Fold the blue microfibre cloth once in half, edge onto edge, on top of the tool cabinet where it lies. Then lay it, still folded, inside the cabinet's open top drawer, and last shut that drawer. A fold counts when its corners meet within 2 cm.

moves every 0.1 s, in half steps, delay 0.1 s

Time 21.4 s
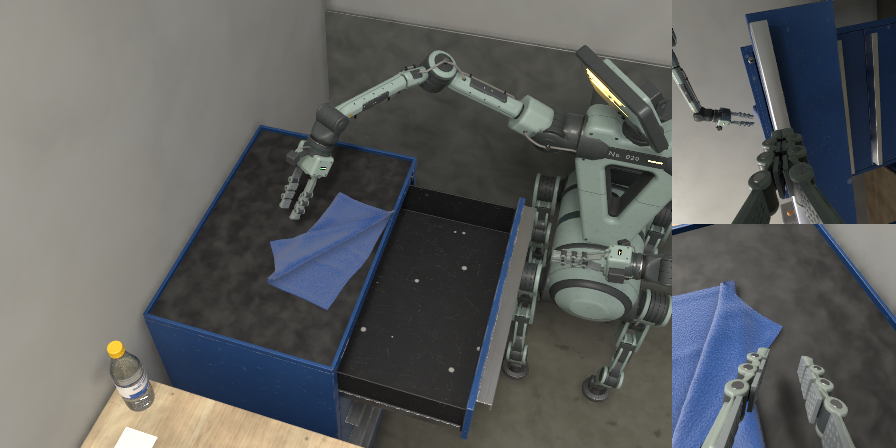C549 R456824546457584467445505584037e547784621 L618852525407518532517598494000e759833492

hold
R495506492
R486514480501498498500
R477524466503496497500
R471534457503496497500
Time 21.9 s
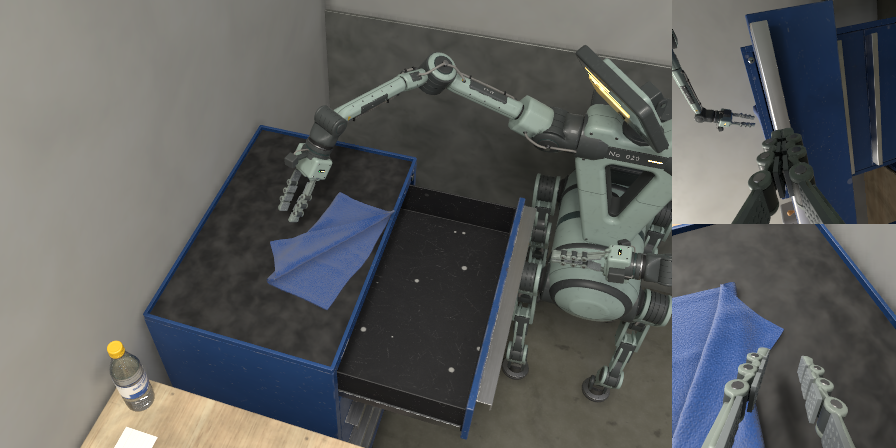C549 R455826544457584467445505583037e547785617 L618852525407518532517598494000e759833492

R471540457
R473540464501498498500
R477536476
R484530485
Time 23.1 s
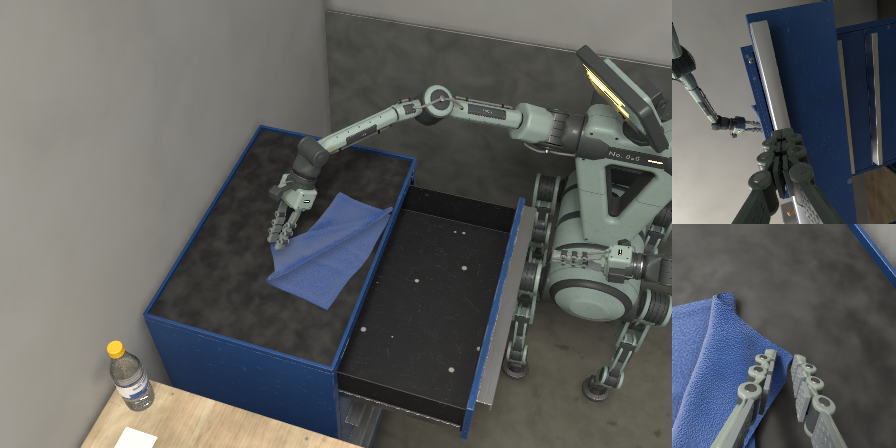C549 R448838531460585466443505582015e543792597 L618852525407517532517598494000e759833492

R505508493502500501493
R505508493
R504508495
hold
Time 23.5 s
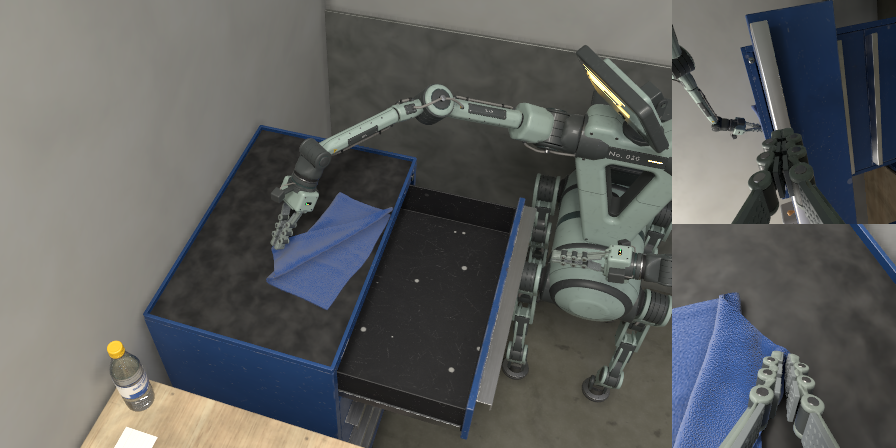C549 R448838530460585467443505582005e544791597 L618852525407517532517598494000e759833492

R501506498
hold
hold
R501500498500500500500
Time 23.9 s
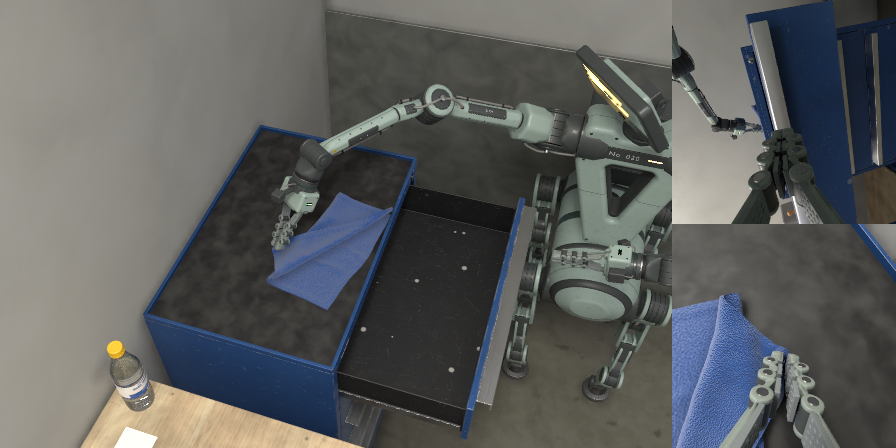C549 R449838530460585467443505582005e544791597 L618852525407518532517598494000e759833492

R501490496
R508468490499498504500
R515446482
R528436470499496502500
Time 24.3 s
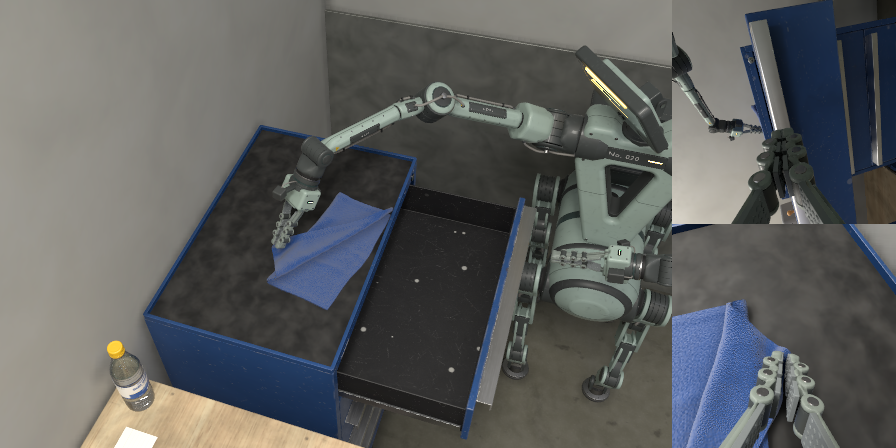C549 R450833528459585466442505581005e544789598 L618852525407518532517598494000e759833492

R540438455502494501500
R551446444502492501500
R557454438502490501500
R557476434504488500500
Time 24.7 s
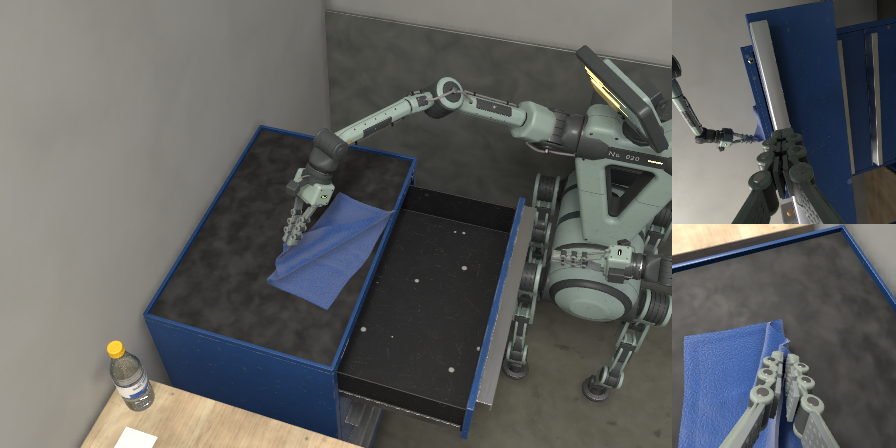C549 R459820518460584465438503578005e548783593 L618852525407518532517598494000e759833492

R553498432505490498500
R539510448503492497500
R524510471503494499500
R511504489
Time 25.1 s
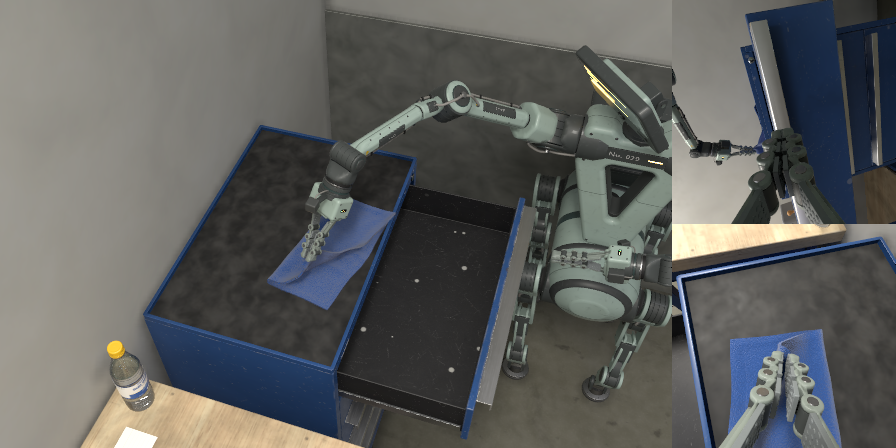C549 R470819505463586465433501574005e552780586 L618852524407518532517598494000e759833492

hold
hold
hold
R498500499
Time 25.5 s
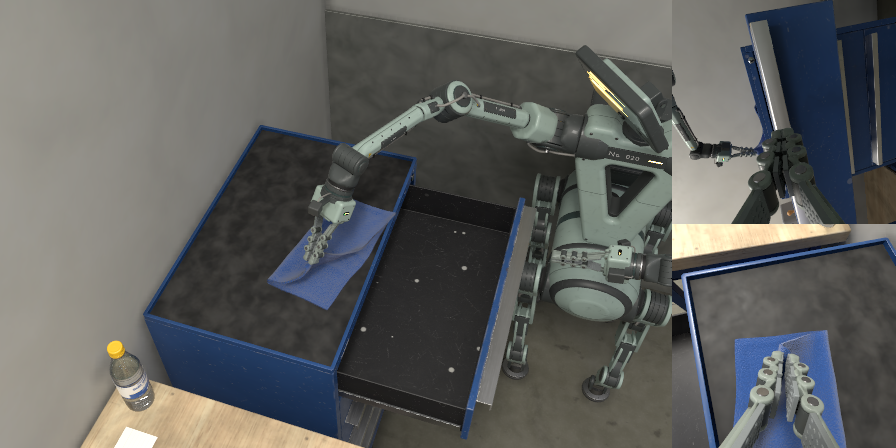C549 R470820504463586465432501574005e552779585 L618852525407518532517598494000e759833492

R501502498
R507508494501500498500
R514514486503502499500
R522526470503502497500
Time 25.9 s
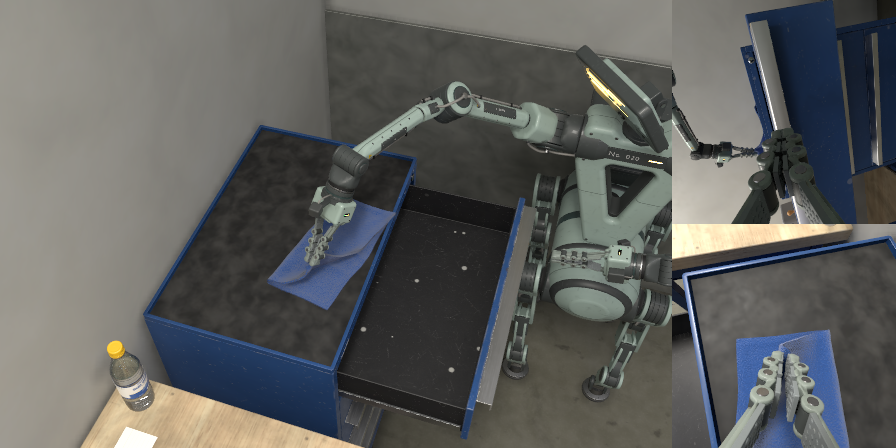C549 R471821503464587465433501574005e552780585 L618852525407518532517598494000e759833492

R529536457505502498500
R524544453505502498500
R517546455
R510540461501498498500
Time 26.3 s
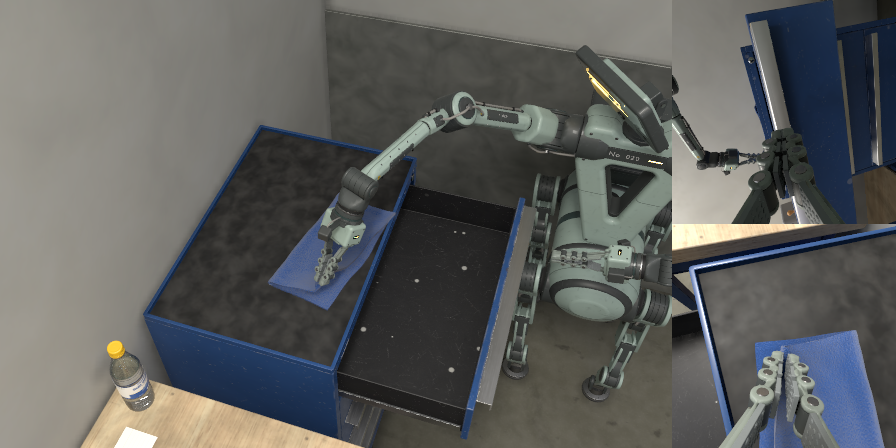C549 R477829494465588469434500575005e554781578 L618852525407518532517598494000e759833492

R503532469
R501520479
R500512489499498502519
R500504496
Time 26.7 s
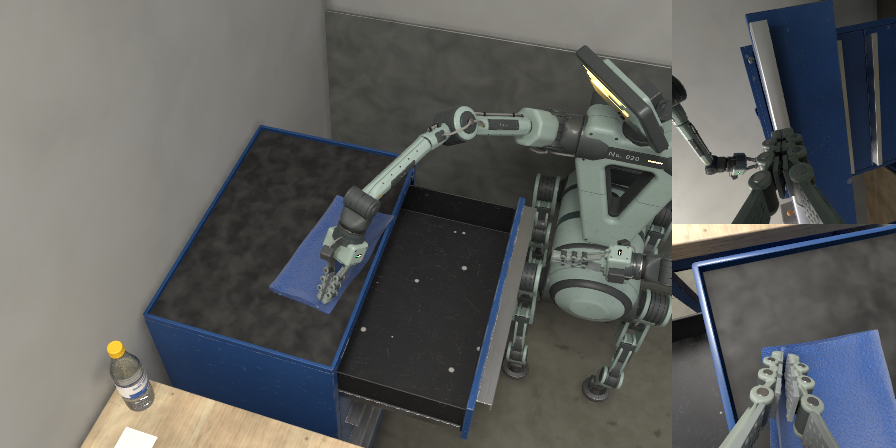C549 R477835488466589469433500574005e554786571 L618852525407518532517598494000e759833492

R498502499500500500500
hold
R500500500
hold
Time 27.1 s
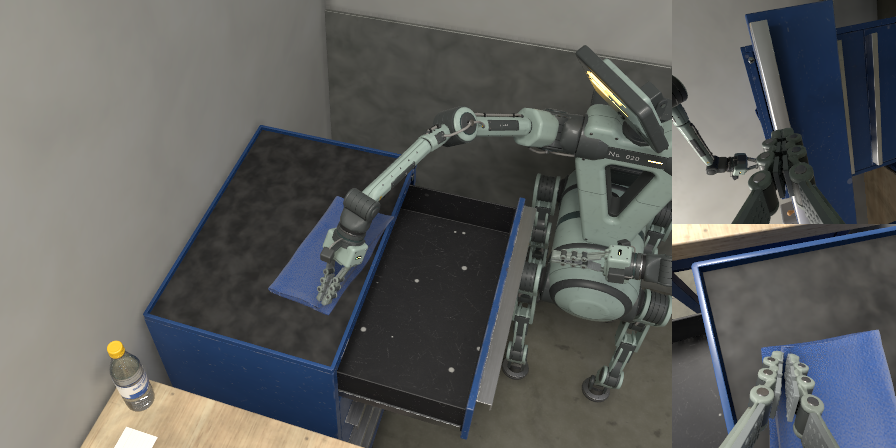C549 R477836488465588469433500574005e554786571 L618852525407518532517598494000e759833492

hold
hold
hold
hold
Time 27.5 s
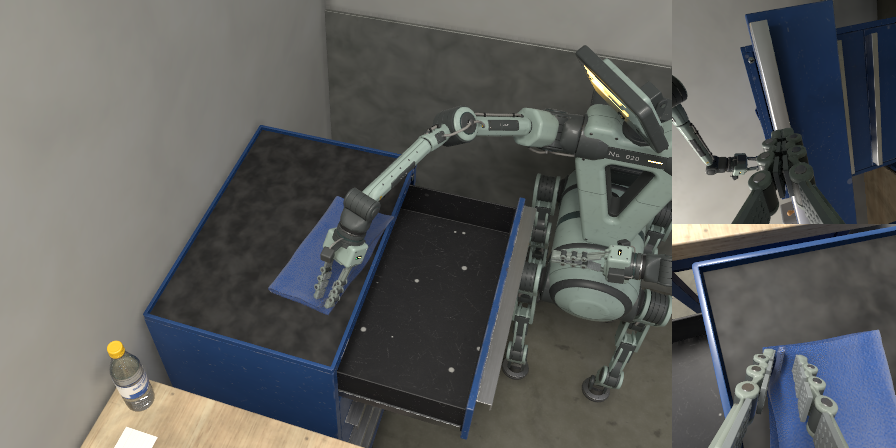C549 R477836488465588469433500574024e554786571 L618852525407518532517598494000e759833492

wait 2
R501500498500500500507
R504498495500500500524
R510490491
R512480490500500500525
R512462496497500503500
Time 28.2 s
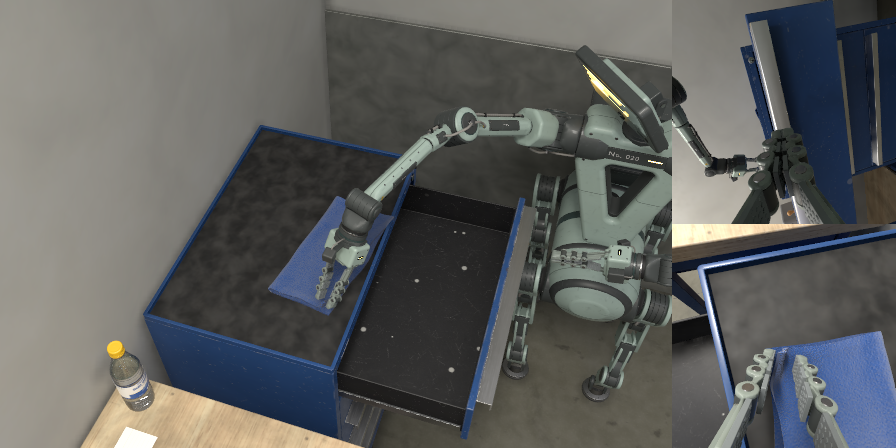C549 R479834486465588469433500574024e555786570 L618852525407518532517598494000e759833492

R512448509496502505500
R513450535498512499500e502464539
R514464554500522494500e499466549
R513478563502528490500e496474550
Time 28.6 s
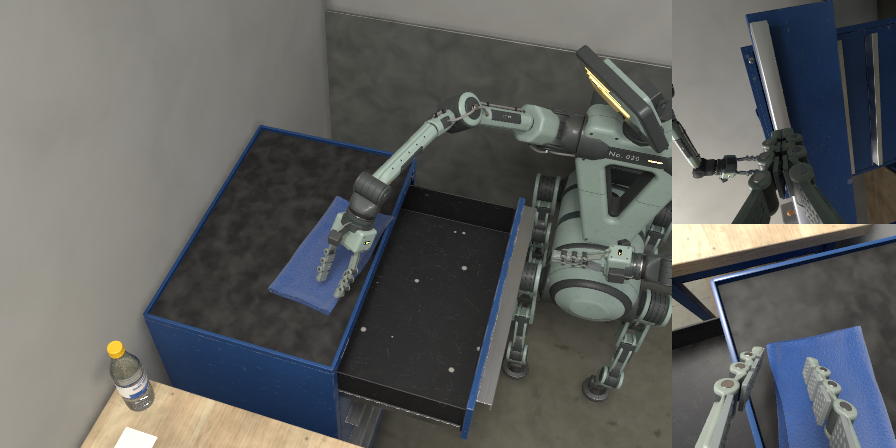C549 R481824491463588469438501578049e556779575 L618852525407517532517598494000e759833492

R512486564502532490500e496480545
R512492564502534488500
R512494564502534488497
R510494564500534487500
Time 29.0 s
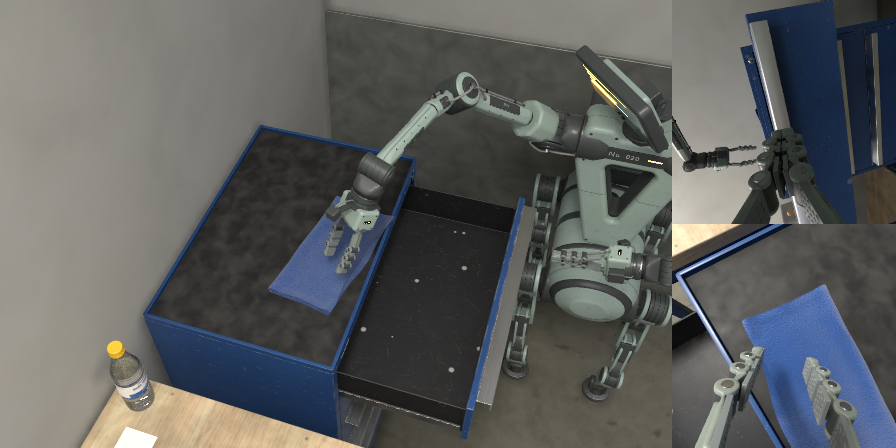C549 R484821505463591479459504591049e556774586 L618852525407518532517598494000e759833492

R509494566500534489500
R509492566500532489500
R512490564498532489500
R512490564496534488500
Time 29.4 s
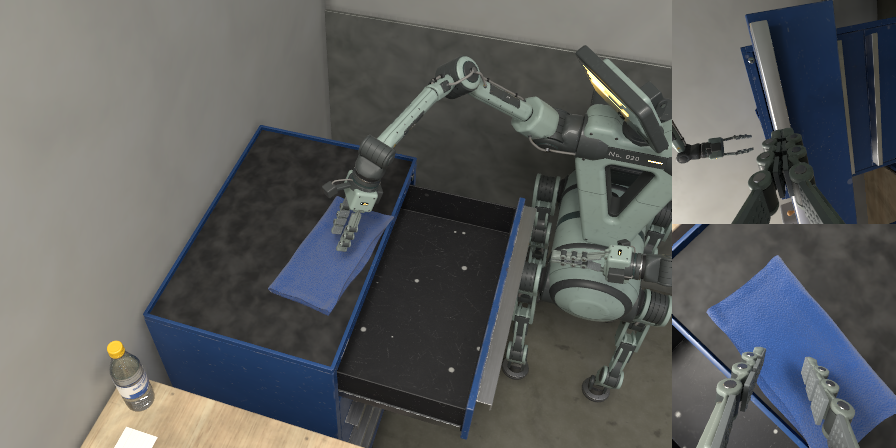C549 R487819520467593487483508598046e557769595 L618852525407518532517598494000e759833492

R511490566498534489500
R511490566497534490500
R511490566495534492497
R509490566495532492500
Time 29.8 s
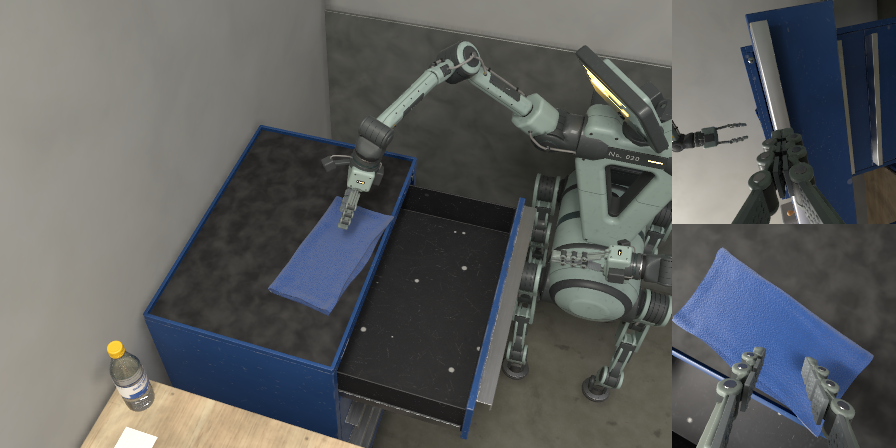C549 R489817534471595491511512599046e558767606 L618852525407517532517598494000e759833492

R509492566495532490500e502500550
R510492564495532492500
R510492559494530493500
R509492544496524494500
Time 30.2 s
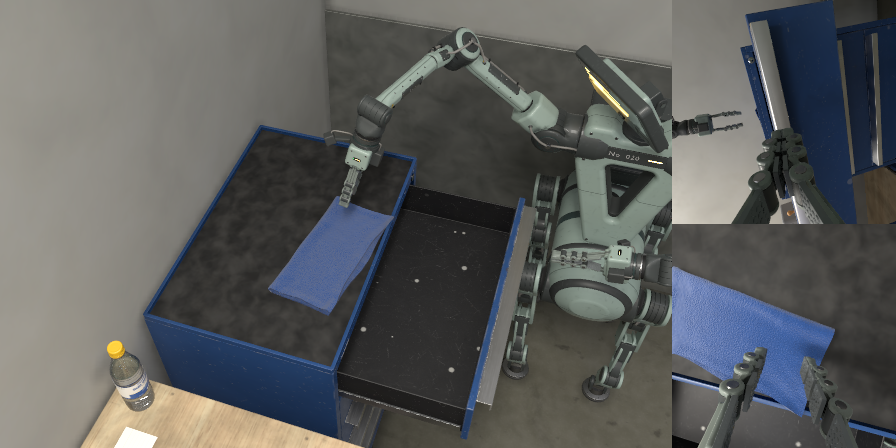C549 R491815549475597493535516592043e559766618 L618852525407518532517598494000e759833492

R505496527498514495500
R502500511499506497500
hold
hold
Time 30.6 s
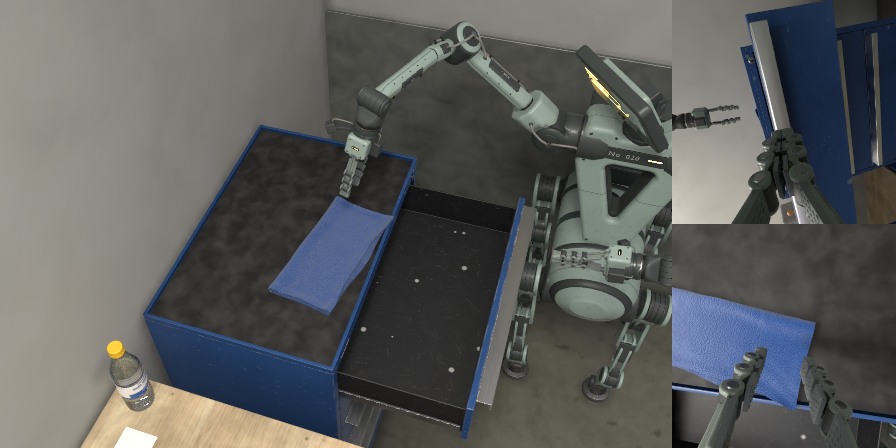C549 R493815554477597493544517588043e561766624 L618852525407518532517598494000e759833492

hold
hold
R503508497504500500500
R507520494507502498500
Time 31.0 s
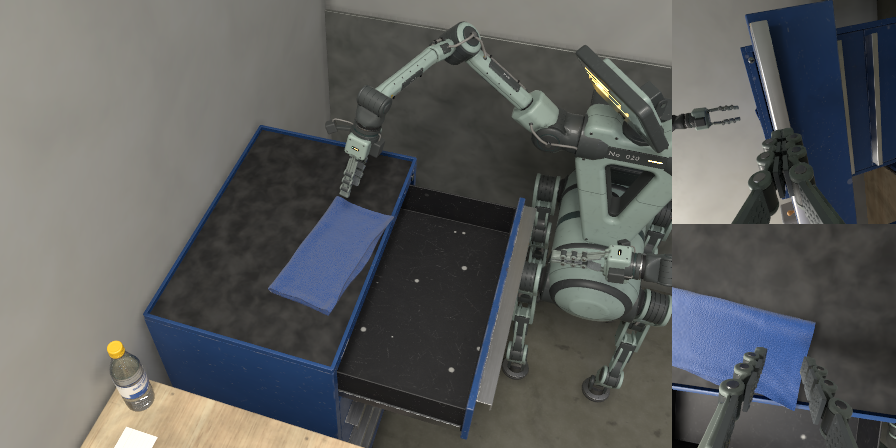C549 R493815554477597493544517588043e561766624 L618852525407518532517598494000e759833492

R511538489510502495500
R514552486514502492500
R512558485514504490500
R509558488514504492500
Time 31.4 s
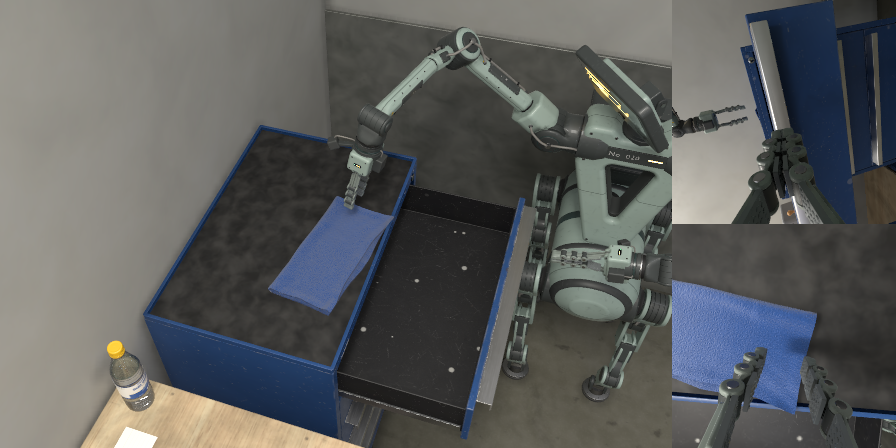C549 R495824552481598503547507588043e560766618 L618852525407518532517598494000e759833492

R505554493508502495500
R501548498503500497500
R495536502
R492524505
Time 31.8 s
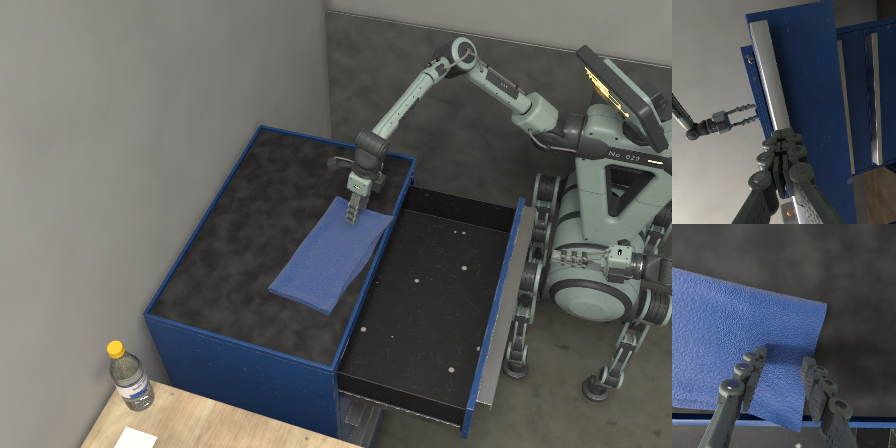C549 R496835550485598509548500588043e557768612 L618852525407518532517598494000e759833492

R492512505
R494508504500500500490
R496508500500500500490
R494506498502500501490
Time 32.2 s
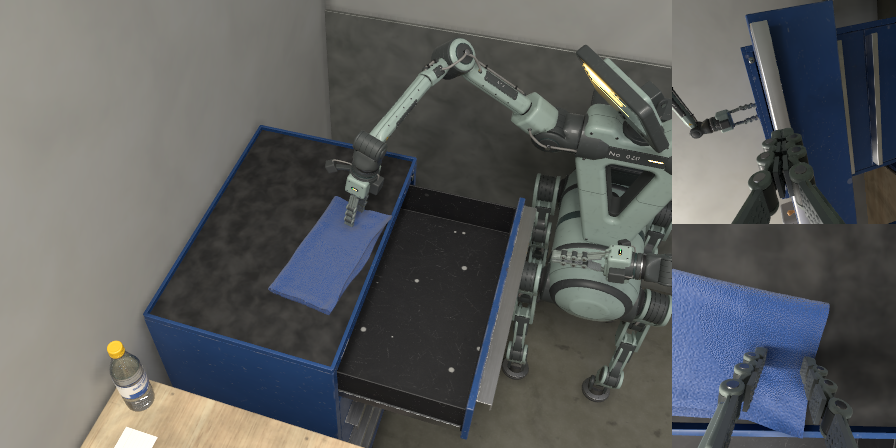C549 R495837551485599508548500588043e556769613 L618852525407517532517598494000e759833492

R495506496
R495508496
R495508496500500500490
R495508496500500500490
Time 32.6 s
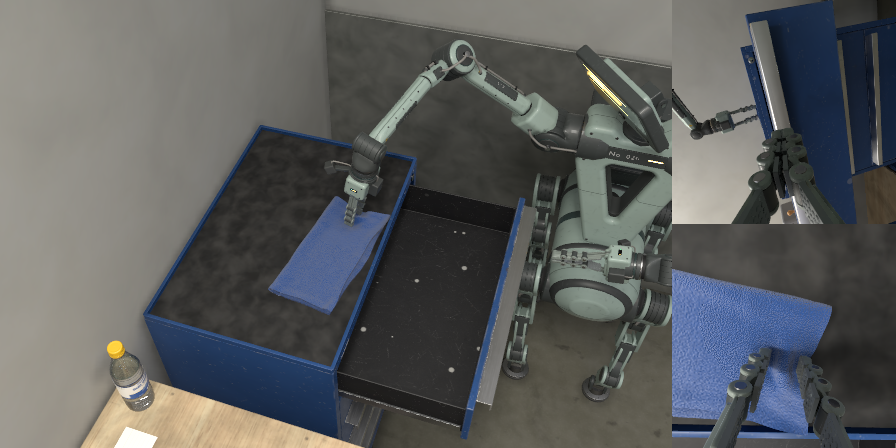C549 R494837550484598509548500588033e556769611 L618852525407517532517598494000e759833492

R496508494500500500490
R494506493500500500490
R494506493
R495508492500500500490
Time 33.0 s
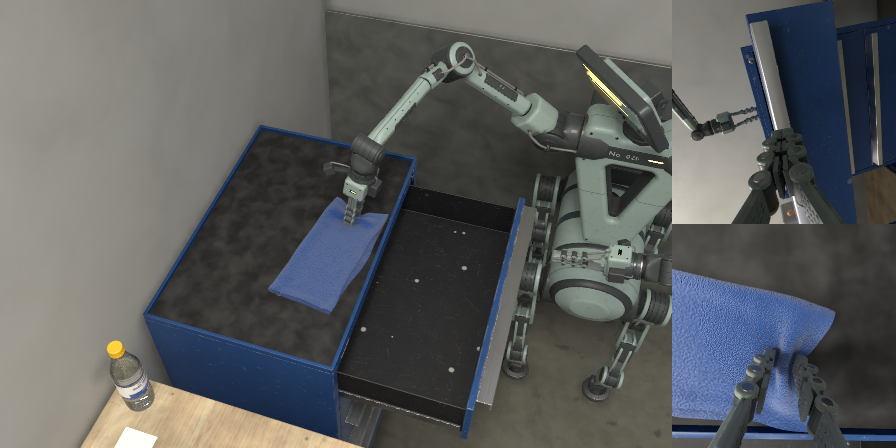C549 R493837549484598509548500588023e555770610 L618852525407518532517598494000e759833492

R496508494500500500490
R497506497500500500490
R498506499500500500490
hold
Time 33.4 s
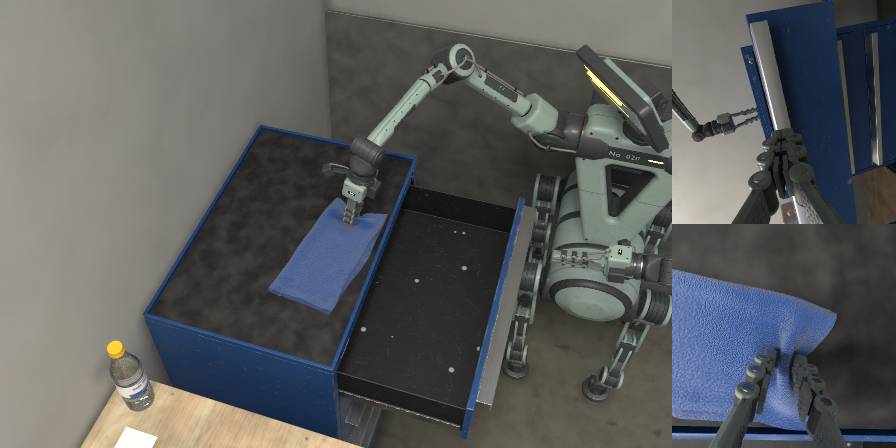C549 R493837548484598509548500588022e555770609 L618852525407518532517598494000e759833492

R498506499498500499490
R498506499501500498493
R498506499501500498493
R500506500500500500493
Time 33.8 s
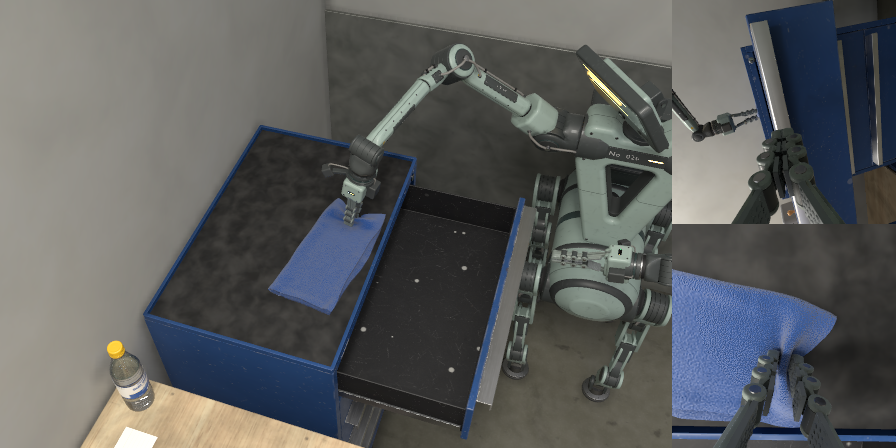C549 R493837548485598509548499588015e555770608 L618852525407517532517598494000e759833492

R500506500
hold
R498506499499500497500
R499504502494500493495
